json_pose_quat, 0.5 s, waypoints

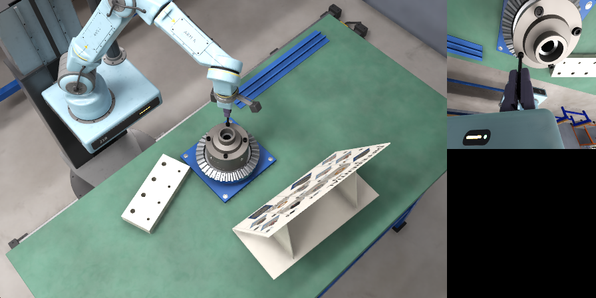R 524 237 194, 1 0 -100, 55 -84 1, 5. Base. Camera 1176 -290 1453, -39 30 -87, 66 75 -4
{"arm": {"position": [0.524, 0.237, 0.194], "rotation": [0.001, 0.959, 0.284, 0.004], "gripper": 0.005}, "base": [0.000, 0.000, 0.000]}

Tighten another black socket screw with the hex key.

{"arm": {"position": [0.524, 0.239, 0.193], "rotation": [-0.001, 0.714, 0.700, 0.001], "gripper": 0.000}}
